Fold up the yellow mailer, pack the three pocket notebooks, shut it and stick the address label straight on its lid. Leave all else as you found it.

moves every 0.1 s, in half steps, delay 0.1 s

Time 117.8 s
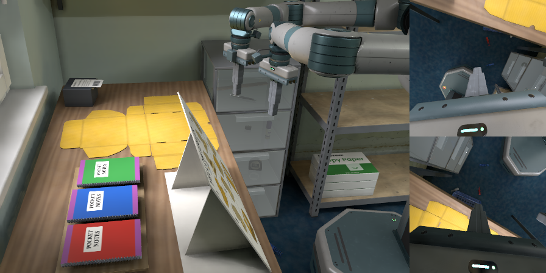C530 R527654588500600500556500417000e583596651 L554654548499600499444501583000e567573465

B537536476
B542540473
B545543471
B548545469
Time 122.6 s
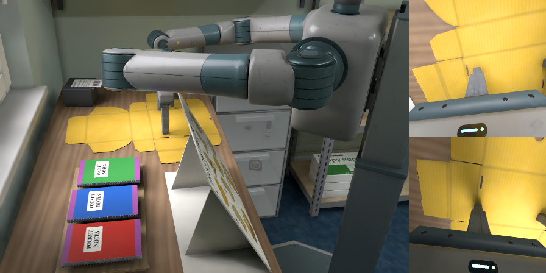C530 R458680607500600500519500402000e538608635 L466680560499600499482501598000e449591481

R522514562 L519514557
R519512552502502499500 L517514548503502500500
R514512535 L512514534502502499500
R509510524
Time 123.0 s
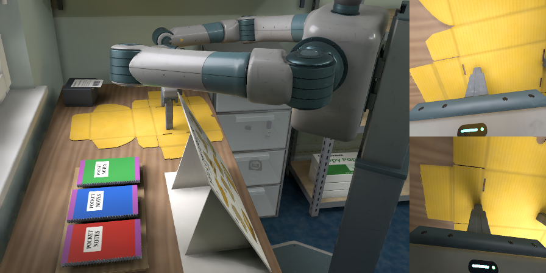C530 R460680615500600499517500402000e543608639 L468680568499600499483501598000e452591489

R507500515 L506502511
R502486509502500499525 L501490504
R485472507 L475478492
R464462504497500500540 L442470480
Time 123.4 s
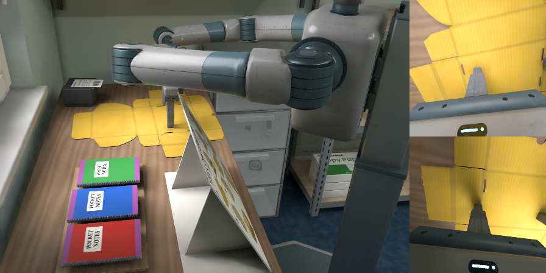C530 R461680618500600499517499401001e544607640 L469680571500600499484501599000e452591491

R440466508494500499540 L409472474
R423482520492500499540 L392488475
R410498533490500498540 L413498486
R412506538492500499531 L448502494
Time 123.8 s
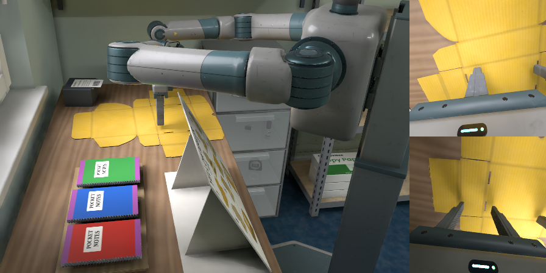C530 R454675620501600497517497401081e537604636 L458676569499600500483500599000e450589486

R436504529494500499500
hold
L500496497
hold
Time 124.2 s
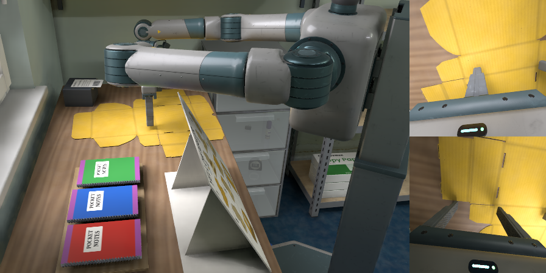C530 R442676625503600492517492402112e526603626 L451677568500600500483500599000e450589485

hold
hold
R487498472498494501500 L498508476500494500500
R475498448500490503500 L496516457500490500500
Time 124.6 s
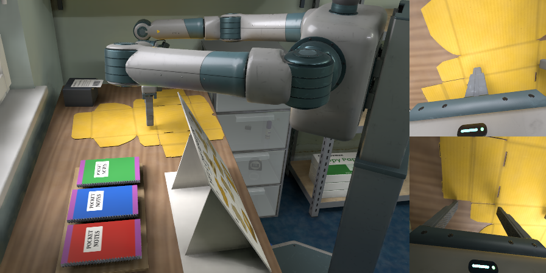C530 R442676626502600493517492402112e526602625 L451677568499600500483500599000e450589485

R474496446 L494524455500490500500
R484496464501494502500 L496526470
L500524487
L500520497
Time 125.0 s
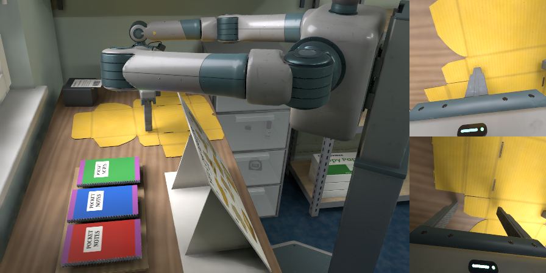C530 R438676619501600493521492403112e523602622 L450680562500600500479500598000e448591480

L502520499
hold
hold
hold
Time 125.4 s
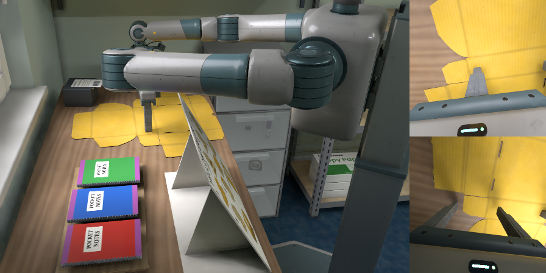C530 R438676619501600493521492403112e522602621 L450680562499600500479500598000e449591480

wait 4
R500500500
hold
hold
hold
R500518497502500499500
R502532493
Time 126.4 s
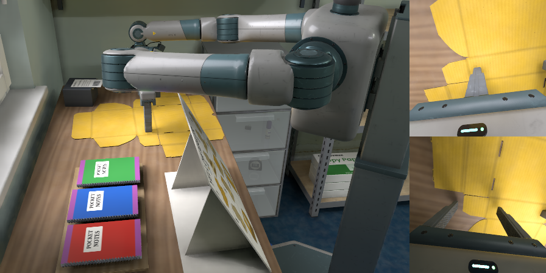C530 R438676619501600493521492403112e522603621 L450680562499600500479500598000e449591480

R504532483
R509520477
R510508471
R510506468498500501500
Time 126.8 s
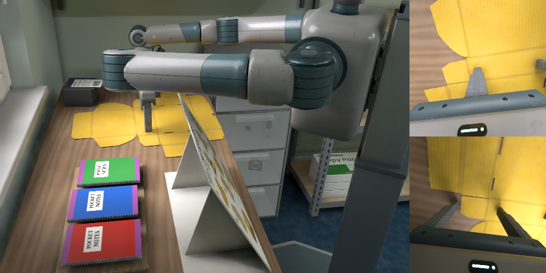C530 R438679617501600495521495402114e522604620 L450680562499600500479500598000e449591480

R507502474495500509500
R505496481491502520500
R503492485484502534500
R503484485479504541500
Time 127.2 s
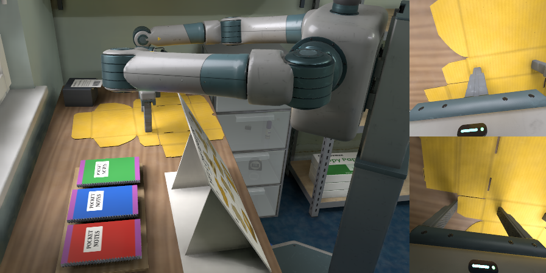C530 R439679615495600495521496402115e526606624 L450680562500600499479501598000e449591480

R503474485471504540500
R503460485463504533500
R503446482455504521500
R502436480450504508507
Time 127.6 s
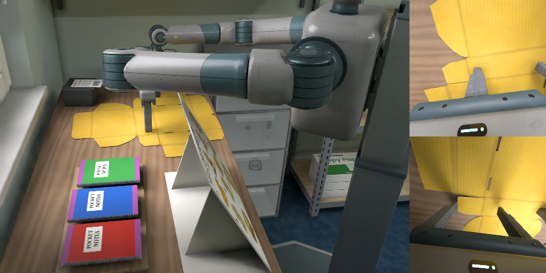C530 R439676615474595483521488403115e540610636 L450680562499600499479501598000e449591480

R502434475446502498500
R505434468446500490500
R506438454454496481500
R506440451466490471500
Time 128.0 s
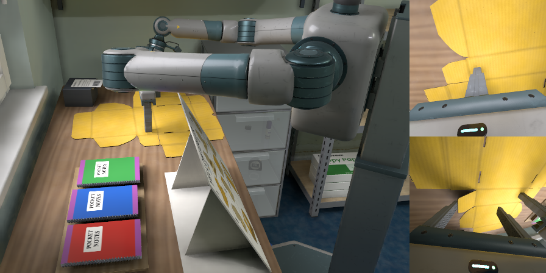C530 R439666612474587458520463409113e543610638 L450680562499600499479500598000e449591480

R508452444481482464500
R510468440490478459485
R513490437498476457500
R513508440504476461483
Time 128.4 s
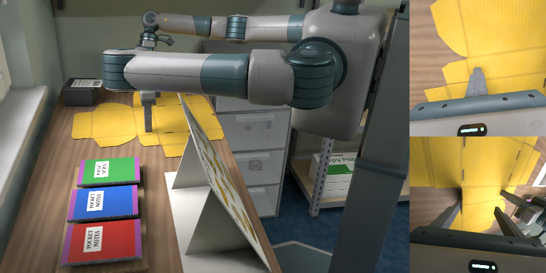C530 R440659604493584446519448416098e532605630 L450680562499600500479500598000e449591480

R513532450507482471500
R511550463509490485482
R511562475508496494500
R509562482507498499486
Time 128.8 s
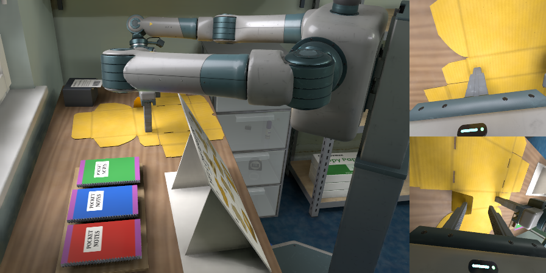C530 R442664597511585449518448417062e519602617 L450680562500600500479500598000e449591480

R507556489
R505546493503500500492 L502518499
R502540496 L500506497
R502528499 L501492494501500502540
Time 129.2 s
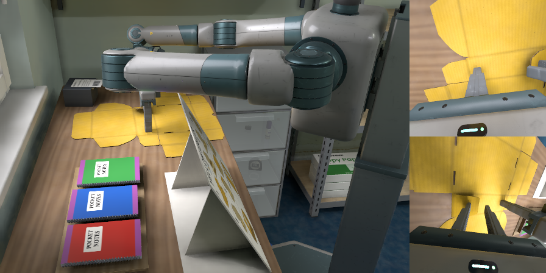C530 R443673595511587451519450416040e520607616 L450680562499600500479500598000e449591480

R501500507 L505476478504500502540
R500470516503500500500 L508464457507500502540
R497450534510500502500 L517468432513500503540
R492440553517500504514 L524484418514500501540
